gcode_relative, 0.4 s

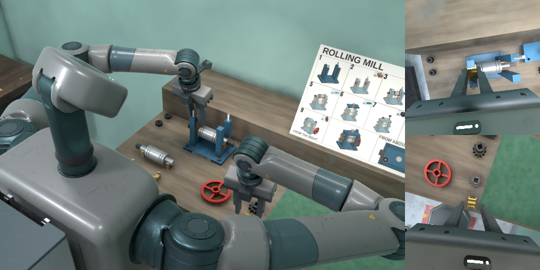R 449 -176 79, 17 3 -98, 16 -99 0, 51. L 688 158 104, 22 0 -98, 0 -100 0, 27. Base. Camera -285 -491 1008, 65 42 -64, 55 -84 1

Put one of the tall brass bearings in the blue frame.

T2 G91 G1 X0.0 Y-0.4 Z-1.2 A0.2 B0.1 C0.0 S16.1
